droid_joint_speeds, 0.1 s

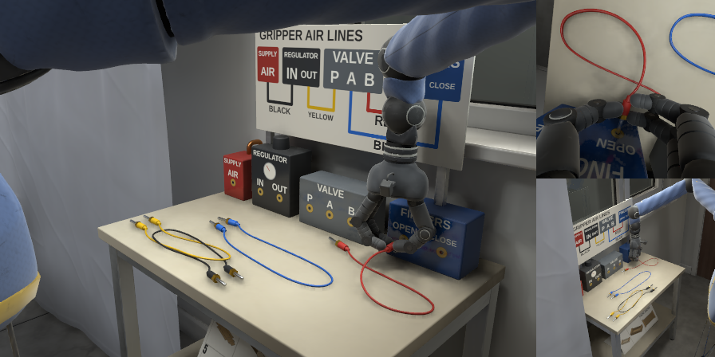R joints 107 61 -123 105 -72 5 50, 687 -481 40, -4 1 -100, 14 99 1, 6, tips 0 -15 157, 15 15 159, -15 13 161. Torso joints 605. Camera -191 -627 447, 87 40 -29, 42 -91 -1

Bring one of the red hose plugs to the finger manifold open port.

[0.00, 0.04, 0.02, 0.03, 0.08, -0.16, 0.00, 1.00, 0.000, 0.000, 0.000, 0.000, 0.000, 0.000, 0.000, 0.000, 0.000, -0.001]
